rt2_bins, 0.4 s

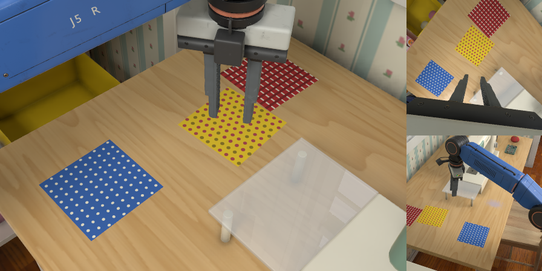R 54 -903 151, 2 -7 -100, -83 -56 2, 37. Camera -257 -545 615, 48 -47 -74, -68 -73 2

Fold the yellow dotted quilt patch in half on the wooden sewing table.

0 135 86 99 126 124 74 182
